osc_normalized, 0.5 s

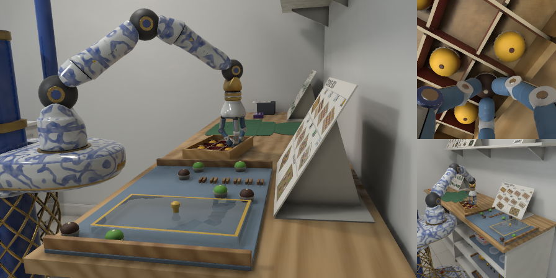R 560 258 42, 0 0 -100, 98 -21 0, 15, tips 0 -15 147, 14 7 147, -13 8 147. Base. Camera 729 -1019 307, -20 96 -19, 98 19 -4

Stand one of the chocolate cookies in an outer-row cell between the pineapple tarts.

[-0.015, 0.013, 0.014, 0.000, 0.000, 0.000, 0.79, 0.000, 0.000, 0.000, 0.000, 0.000, 0.000, 0.000, 0.000, 0.000, 0.000, 0.000, 0.000]
